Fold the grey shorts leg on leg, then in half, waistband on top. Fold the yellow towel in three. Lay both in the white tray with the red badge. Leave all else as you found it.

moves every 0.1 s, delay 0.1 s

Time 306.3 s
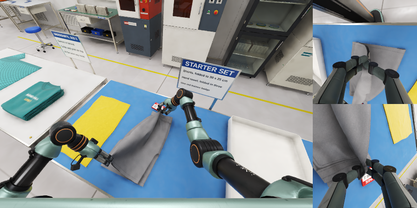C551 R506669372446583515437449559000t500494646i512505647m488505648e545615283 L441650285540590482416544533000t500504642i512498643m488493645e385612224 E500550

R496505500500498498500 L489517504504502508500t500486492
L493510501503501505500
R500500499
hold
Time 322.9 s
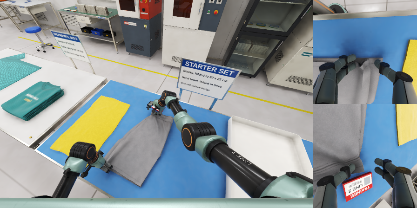C551 R492678379457587522429452551045t500468646i512530647m488531647e537602293 L426684288504600498412505548043t500531645i512471647m488471647e411625210 E500550

R502491500499499504500 L500492500t500501500
R503488500499498505500 L500488501t500499500
R503485499498498505500 L499486502i500499500m500499500
R504482498496500505500 L498483503
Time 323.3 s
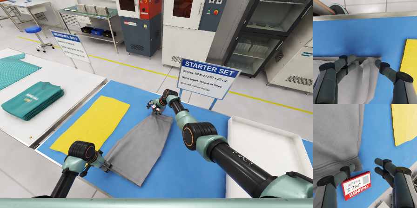C551 R493675380452585520431449551045t500468646i512531647m488531647e539602294 L425681288504600498412504548044t500532645i512471647m488471647e409624211 E500550

R506479497495501504500t500499500i500501500m500501500 L498480505500499499500i500498500
R513478493495504503500 L498478508500497497500i500499500m500499500
R521478488495507502500 L497477512500495494500t500501500i500498500m500498500
R530478484494511501500t500499500i500501500m500501500 L497476515500493491500i500499500
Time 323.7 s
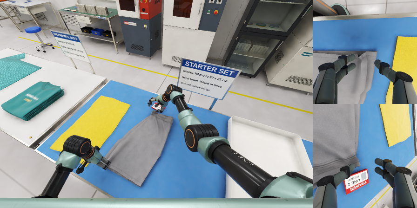C551 R495667379448584516435449556046t500468646i512531647m488531647e540605291 L424674291506600498411506546044t500531645i512470647m488470647e403622214 E500550

R537477480493515501500i500501500m500501500 L497476517500491489500t500502500i500498500m500498500
R541478477493517501500 L497476519500490488500
R542480477494517500500t500499500i500501500m500501500 L497477520500490487500t500502500i500498500m500498500
R539483479495516499500m500501500 L498480518500491488500
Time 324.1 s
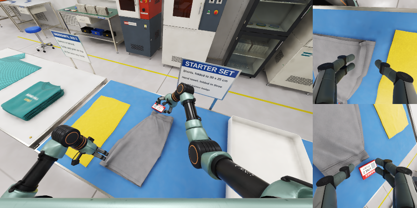C551 R512657370451585520451454574048t500467646i512532647m488532647e546619278 L423663300523597500408522533048t500533645i512468647m488468647e382609225 E500550

R534486482495514499500 L498483516501492490500
R520492489496508500500i500501500 L499490509501495494500
R508496496498503500500
hold
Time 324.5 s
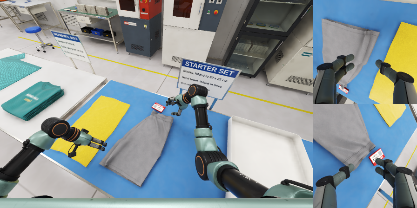C551 R523652364455586523464459584049t500466646i512532647m488533647e551622274 L422657306534594503409533524050t500534645i512467647m488467647e376602229 E500550

L501499499500500500500
hold
hold
B497505496
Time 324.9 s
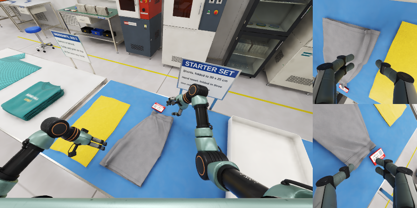C551 R524652364455587522464460584049t500466646i512533647m488533647e551622274 L422657306535594503409533524050t500534645i512467647m488467647e376603228 E500550

B493513490
B487523482
R497498497 B482532475
B478541468
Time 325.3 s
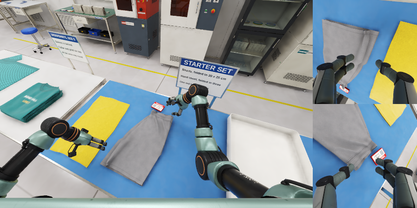C551 R523652363455587522464460584049t500466646i512533647m488533647e548622271 L422657305534594503409533524050t500534645i512467647m488467647e372602227 E500550

B474548462
B471554458
B470557455
B470558454
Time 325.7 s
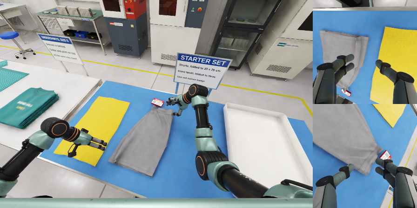C551 R523652364455587522464460584049t500466646i512533647m488533647e548622271 L422657305534594503409533524050t500534645i512467647m488467647e372602229 E500550

B470558454
B470557455
B473553458
L501499499 B475548462
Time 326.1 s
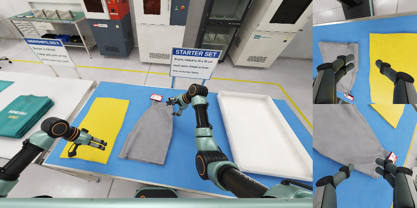C551 R524652364455587522464460584049t500466646i512533647m488533647e549622272 L423657306535594503409533524050t500534645i512467647m488467647e374603229 E500550

B479540469
B482532475
B488521482
B493511490
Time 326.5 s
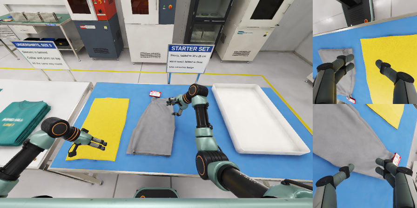C550 R524652364456587523464460584049t500466646i512533647m488533647e552622274 L423657306535594503409533524050t500534645i512467647m488467647e377603229 E500550

hold
hold
hold
hold
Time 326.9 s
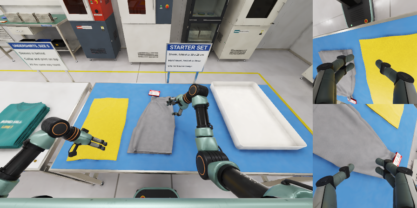C551 R524652364455587522464460584049t500466646i512533647m488533647e551622274 L423657306535594503409533524050t500534645i512467647m488467647e376603228 E500550

hold
hold
hold
hold
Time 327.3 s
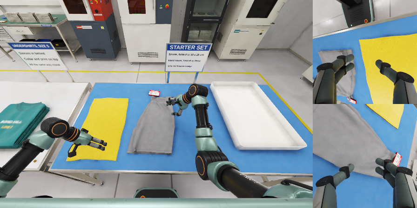C551 R524652364455587522464460584049t500466646i512533647m488533647e551622274 L423657306535594503409533524050t500534645i512467647m488467647e376602229 E500550

R502501500499501500500 L503500503500498501500t500501500
R501502500t500499500m500501500 L503501507500495501500i500499500m500499500
R501503500499502499500 L504502509500494501500
R501504500498503499500 L504503510500493502500t500501500
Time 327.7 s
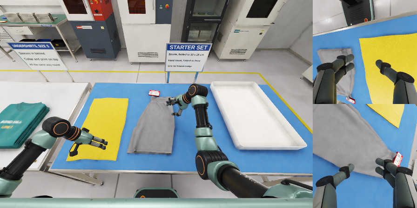C551 R523653364456587522465461585049t500466646i512533647m488533647e551622274 L423658307534594504408532521050t500534645i512467647m488467647e378605229 E500550

R501504500498503499500 L506503513500492502500i500499500m500499500
R501505500498502499500i500501500 L508503514500490502500t500501500i500499500m500499500
R502506500498503499500 L510502515500489502500
R502506501498503499500 L510502516499489501500
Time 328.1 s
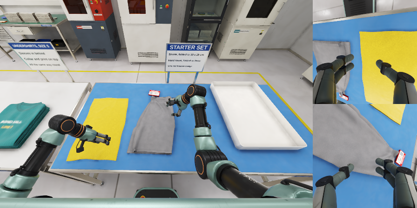C551 R524655364458588521467464587050t500466646i512533647m488533647e550622274 L425659313531595508405530509052t500535645i512466647m488466647e387615232 E500550

R501506500497503498500 L512503517498488501500
R501506501497504498500t500499500m500501500 L513503517498487501500t500501500i500499500m500499500
R501507501497504498500 L516502518497486500500
R501507500497503499500 L517501518496485500500t500501500i500498500m500499500
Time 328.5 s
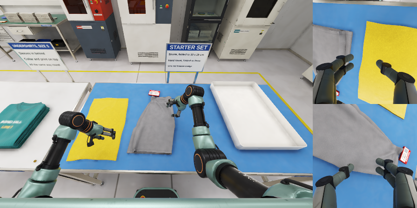C551 R524658365461590519471468590051t500465646i512533647m488533647e549621275 L430661321528595511405529491053t500535645i512466647m488466646e401624238 E500550

R501507499497504498500 L519500519496485499500t500501500i500499500m500499500
R502507500497504498500i500501500 L521500519496485499500t500501500i500499500m500499500
R500507500497504498500 L522500518495485499500i500499500m500499500
R501508499497504498500 L523499517495485499500t500501500m500499500
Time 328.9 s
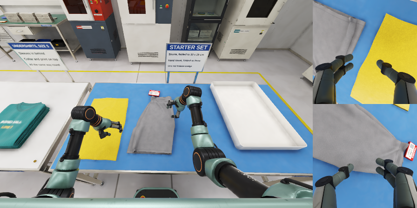C551 R524662365465592517476474594052t500465645i512534647m488534647e548620277 L439662330527596511411529465055t500536645i512465647m488465646e420630249 E500550

R501508499498504498500 L523498517495485500500m500499500
R501507499498504497500t500499500i500501500m500501500 L523497518495485500500t500501500i500499500m500499500
R501507499497504497500 L522497517494485500500m500499500
R501508499497504498500 L520498516494485500500
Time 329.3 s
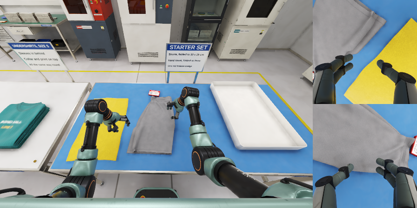C551 R524666365469594515481479596053t500465645i512534647m488534647e546619277 L449661338525596509421526444056t500537645i512464647m488464646e434630258 E500550

R500508499497504498500 L518498517495485500500
R500507499497504497500t500499500m500501500 L515498516496486501500
R500507499497503497500 L515499515496486501500
R500507498498503498500 L515501514496486501500
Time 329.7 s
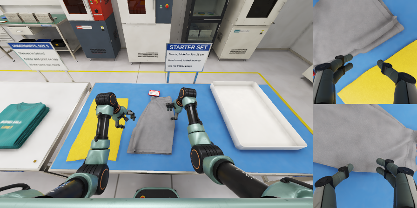C551 R525670365474596512486484598054t500464645i512535647m488535647e545618279 L456661345523597506436520426057t500537645i512464646m488464646e443627266 E500550

R501507498498504497500 L516503515496486502500
R501507498498504497500i500501500 L517504515496486502500
R500506498498503497500 L517506514496487501500
R500507498497503497500 L516508513497487502500
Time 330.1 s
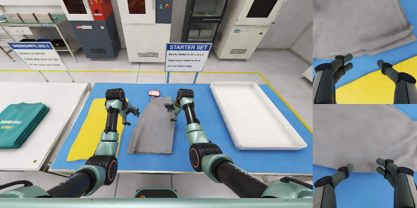C551 R525674365478597510491488599054t500464645i512535647m488535647e544617279 L463663352520598504452513413057t500537645i512464646m488464646e450622273 E500550

R500506498498503498500 L515509511497488502500
R501505498498503498500t500499500i500501500m500501500 L515509510498489502500
R500505497498503497500 L514510509498489502500
R500504498499503497500 L512511508498489502500
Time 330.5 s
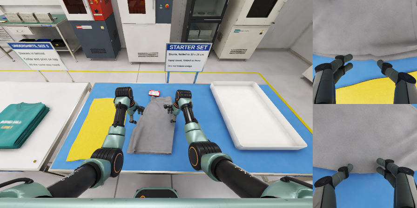C551 R525677364482598507495492600055t500463645i512536647m488535647e543616281 L470668357516599502468507405057t500537645i512464646m488464646e455619277 E500550

R500504497499502498500 L511512508499489502500
R500504497498502498500m500501500 L509513507499490502500
R500504498498502498500 L508512506500491501500
R500504498499502498500 L507512504500492501500
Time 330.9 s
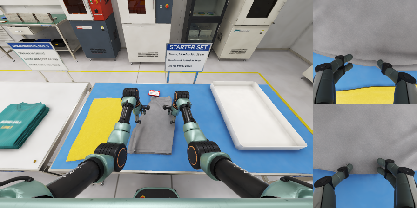C551 R525679364485599505498494600056t500463645i512536647m488536647e542615281 L474673361513599502482504402057t500537645i512464646m488464646e457616280 E500550

R500503498499502498500 L505512503500492501500
R500502497t500499500i500501500 L504511503500493501500
R500501498500501499500 L502510502500494501500
R500501498500501499500 L502508501500494501500
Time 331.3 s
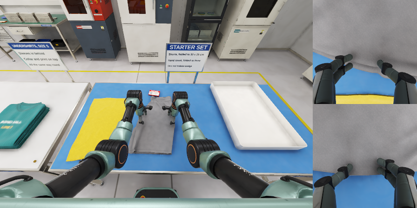C551 R525681363488599504501496600057t500463645i512536647m488536647e542615282 L476679363511599503495503400057t500537645i512464646m488464646e458614283 E500550

L501504500
hold
hold
hold
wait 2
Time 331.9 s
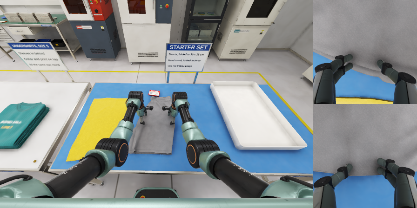C551 R525681363489599504501496600057t500462645i512537647m488536647e542615282 L477681363511599503499503400057t500537645i512464646m488464646e458613283 E500550

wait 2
R500500498500500499500 L499501499
R499502498 L499503499
R499503498499501499500 L499504499
R500503499 L499503499
R500503499500500500500 L499503499
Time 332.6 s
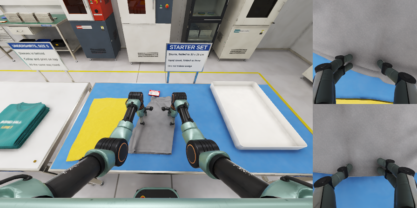C551 R525683363490599503502497600057t500462645i512537647m488536647e541614282 L476683363511599503499503400057t500537645i512464646m488464646e457613284 E500550

R500503499 L500503499
R500503498 L500503499
R500502499 L500502499
R500503499 L500502499
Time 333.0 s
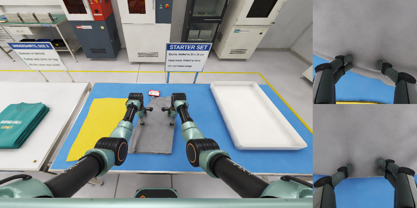C551 R525684363490599503502497600057t500462645i512537647m488536647e541614282 L476685364511599503499503400057t500537645i512464646m488464646e457613284 E500550

R500503499 L500502499
R500503498m500501500 L500502499
R500499499 L500499499
hold
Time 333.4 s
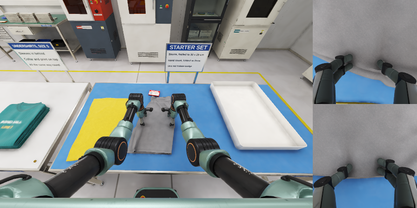C551 R525685363490599503502497600057t500462645i512537647m488537646e542614283 L476685364511599503499503400057t500538645i512464646m488464646e457613285 E500550

hold
Lt500501501
hold
hold
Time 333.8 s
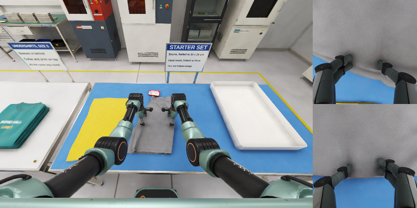C551 R525685363490599503502497600058t500462645i512537647m488537646e542614283 L476685364511599503499503400057t500538646i512464646m488464646e457613285 E500550

hold
R500501498m500501501 L500501498
hold
R500501499 L501502499
R500502499m500501500 Lt500501500
Rt500499501
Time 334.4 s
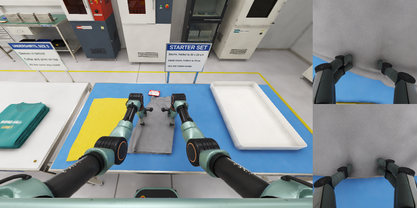C551 R525685363490599503502497600057t500462645i512537647m488537647e542614283 L476685364510599503499503400057t500538646i512464646m488464646e457613285 E500550

R500502499t500500501i500499500m500499500 Lt500499500
Rt500505500i500496500m500496500 L500502498t500495499i500504500m500504500
R500503499t500510498i500492499m500492499 L500503498t500490498i500507499m500507499
Rt500513497i500490498m500490498 Lt500488498i500509499m500509499
R500502498t500512498i500491499m500490499 Lt500488498i500509499m500510499
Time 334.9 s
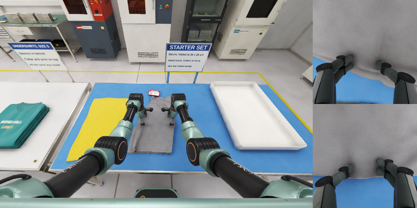C551 R525685364490599503502497600048t500467645i512532646m488533646e542613284 L476686364511599503499503400048t500533644i512468646m488467646e457612285 E500550

Rt500507499 Lt500492499
R500502498t500503500 Lt500496500m500505500
Rt500501501 L500502498t500499501
Rt500499501 Lt500501501
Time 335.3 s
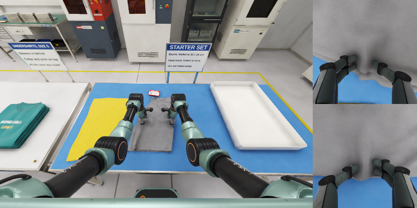C551 R525686363490599504502497600034t500475644i512525646m488527645e542614283 L476686364511599503499503400033t500524643i512474645m488474645e457613285 E500550

Ri500500501m500499501 Li500500501m500501501
R500503499 L500503499t500502501
Rt500497501i500502501m500500501 Lt500503502i500499501m500499501
Rt500495501i500504500m500503501 Lt500505501i500496500m500496500
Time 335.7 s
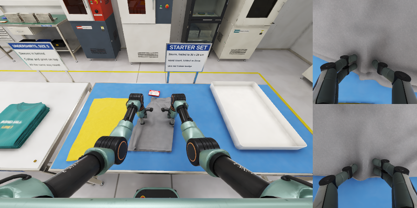C551 R525686364490599504502496600034t500475644i512525646m488526646e542614284 L476686364511599503499504400034t500525644i512475646m488475646e457612285 E500550

Rt500494501i500505500m500504501 Lt500506501i500495500m500495500
Rt500494501i500505500m500505501 Lt500507501m500495500
Rt500494501m500505501 Lt500507502m500496501
R501503497t500497501i500500501m500503501 Lt500504501i500501500m500499501
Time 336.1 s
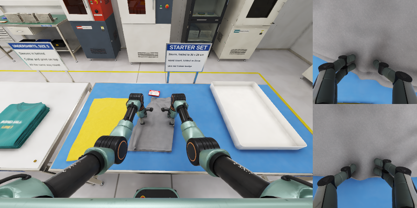C551 R525685364490599504502497600042t500471645i512530646m488528646e542613284 L477686365511599503499503400042t500529645i512470646m488470646e457612286 E500550

Rm500501501 L499503497i500501500m500499501
R501503498t500503500i500497500m500497500 L499503497t500497500i500503500m500503500
Rt500507499i500494498m500494499 Lt500494499i500505499m500505499
Rt500511498i500491498m500491499 Lt500490498i500508498m500508498
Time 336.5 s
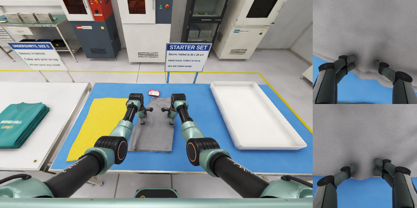C551 R525685364490599504502497600039t500472645i512528646m488528646e542613284 L476686364511599503499503400039t500527644i512472646m488471646e457612285 E500550

R500502498t500516496i500488497m500487497 Lt500485496i500512497m500513497
R500502498t500515495i500488497m500487497 Lt500484495i500512497m500513497
Rt500511497i500491498m500489498 Lt500488497i500510498m500511498
R500502498t500503500i500496500m500495500 L500502499t500496500i500505500m500506500
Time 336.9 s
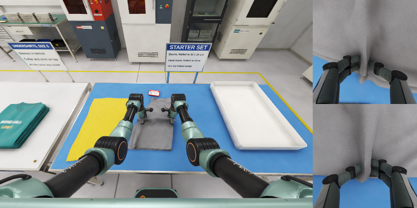C551 R525686363490599503502497600014t500486641i512517644m488517644e542614283 L476686364511599503499503400014t500513641i512483643m488482644e457612285 E500550

Rt500499502i500500501m500499501 Lt500501502i500501501m500502501
R500502498t500497503i500501502m500500502 Lt500503503i500499502m500500502
R500503498t500497502i500502501 L500503498500500500500t500503502m500499501
Rt500497502m500501502 L500503498t500503502i500499501m500499501
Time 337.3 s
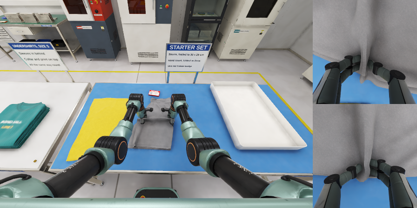C551 R525686364490599504502496600014t500485643i512516645m488516645e542613284 L476686365511599504499504400013t500514643i512484645m488484645e457612285 E500550

Ri500501501 Lt500503502i500499501m500499501
Rt500497501i500501501 Lm500499501
Rt500496501i500502501m500503501 Lt500505502i500498501m500498501
Rt500494502i500504501m500505502 Lt500507502i500496501m500496502
Rt500493502i500505501m500507502 Lt500509502i500494501m500494502
R501503498t500493502i500505501 Lt500509502
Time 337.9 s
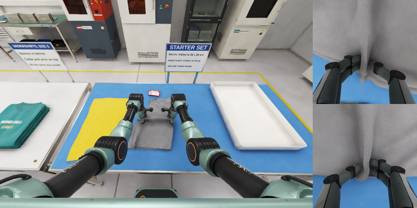C550 R525686364490599504502496600019t500482644i512519646m488517645e542613284 L477686365511599504499504400019t500517644i512481646m488482646e457612286 E500550

Rt500493502i500504501m500508502 L500503498t500509502i500495500m500494501
Rt500493501i500503500 Lt500508502i500496500m500494501
R500503498t500493501i500503500m500507501 Lt500508502
Rt500497501i500501500m500503501 Lt500505502m500498501
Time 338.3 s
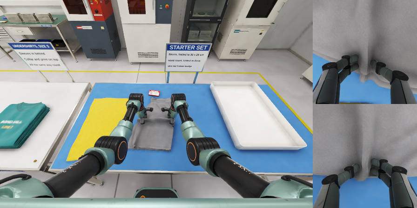C551 R525685364490599504502497600027t500477645i512523646m488521646e542613284 L477686365511599504499504400028t500522644i512477646m488477646e457612286 E500550

Rt500504500i500496499m500498500 L499503497t500496499i500505499m500505499
Rt500511498i500491498m500492499 Lt500487496i500511497m500511497
Rt500517494i500486496m500487496 Lt500480493i500516495m500516495
R501502498t500517493i500486496m500486496 Lt500483493i500514495m500515495
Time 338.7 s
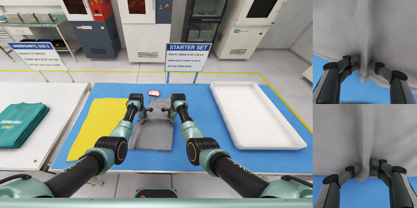C551 R525685364490599503502497600018t500483644i512518645m488517645e542613284 L476686364511599503499504400016t500516643i512483645m488483645e457612285 E500550

Rt500512495 Lt500488496i500510497m500511497
R501502498t500505499i500495499m500495499 L500502498t500493498i500506499m500508499
Rt500501501i500499501m500498501 Lt500496500i500504500m500505500
Rt500499501i500500501m500500501 L500503498t500498500i500502500m500503500
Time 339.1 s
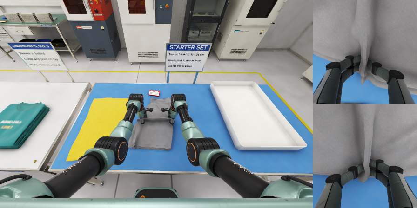C551 R525686363490599504502497600006t500489642i512513644m488512644e542614284 L476686364511599504499504400008t500511642i512487644m488487645e457613285 E500550

R500503498t500499501i500501501m500500501 Lt500500501i500501501m500502501
Rt500499502 Lt500500501
Rt500498502i500501501m500501501 L500503498t500500501i500501501m500501501
Rt500495502i500503501m500504502 Lt500498500i500502500m500502500
Rt500501500i500498500m500499501 Lt500494498i500506498m500506498
Rt500507498i500494498m500495499 L500503498
Rt500509496i500492497m500493498
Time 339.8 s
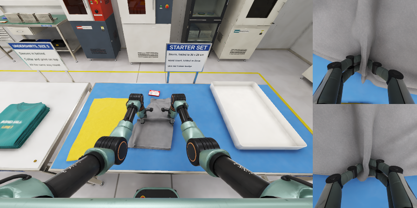C550 R525686364490599504502496600008t500487644i512513645m488512645e542613284 L476686365511599504499504400008t500512643i512487645m488487645e457613285 E500550

R500503498t500511495i500491497m500492497 Lt500493497i500506498m500507498
Rt500514494i500489496m500489496 Lt500487494i500511496m500512496
Rt500515493i500488496m500488496 Lt500484492i500514494m500514494
Rt500516492i500488495m500487495 Lt500483492m500514494
Rt500516492i500487495m500487495 Lm500514494
Rm500487495
Rt500516492
hold
Rm500487495
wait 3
R501501498 L500502498
R501496498e501493501 L500497498e499493501
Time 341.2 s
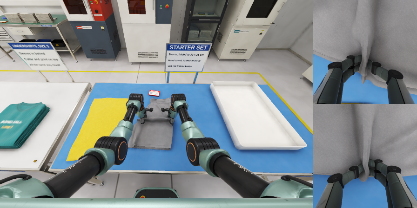C551 R525685364490599504502497600003t500490643i512510645m488510645e542614284 L477686364511599504499504400006t500511643i512488645m488488645e457613285 E500550

R501489499e501485502 L500489498e499485502
R501481499t500516492i500487495e501479502 L500481499e500479502
R500474498e500479501 L500474498e500478501
R500472498e500478501 L500472498m500514495e500478501
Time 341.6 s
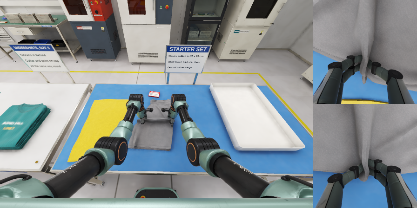C551 R525686363490599503502497600002t500491643i512509645m488510645e541613282 L477686363510599503499503400006t500511643i512488645m488488645e457612283 E500550

R500476498m500487494e500478502 L499476498e500478502
R500479499t500517491i500487494e501478503 L499479499e499478503
R500481499e501477503 L499481499i500514494m500514494e499478503
R500481499e501478503 L500481499t500483491e499478503
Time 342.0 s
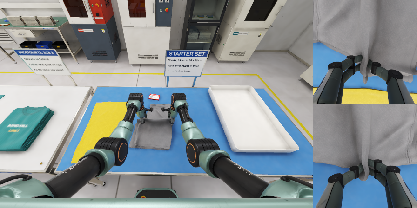C551 R525684363490599503502497600001t500491643i512509645m488510645e541614283 L476685364511599503499504400006t500511643i512488645m488489645e457613284 E500550

R500479498e501478502 L500479499e500478502
R500478498e501478502 L500478498e500478503
R500478498e501477503 L500478498e500477502
R500478499e501477503 L500478498e500477503
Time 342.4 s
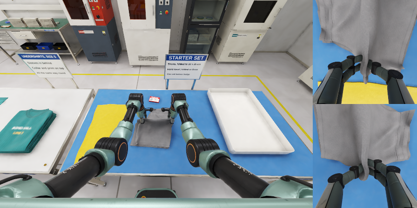C551 R525685363490599503502497600001t500491643i512509645m488510645e541613282 L476685363510599503499503400006t500511643i512488645m488489645e457612283 E500550

R500479499e501477503 L500479499e499477503
R500480499e501477503 L500480499m500514494e499477503
R500484498e501477504 L500484499e499477504
R501490498e502483504 L499490499e499483504
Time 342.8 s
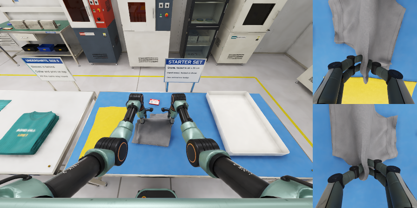C551 R525685363490599503502497600001t500491643i512509645m488510645e541613282 L477686363510599503499504400006t500511643i512488645m488489645e457612284 E500550

R501496499
L500498498
hold
hold
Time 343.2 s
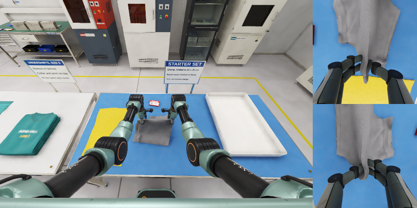C551 R525687363490599503502497600001t500491643i512509645m488510645e542614283 L476687363511599503499503400006t500511643i512488645m488489645e457613284 E500550

hold
hold
R500493499500500501500 L499493499500500499500
R500487500500500503500 L499487500500500497500
R500483502501499504500 L499482502501500496500
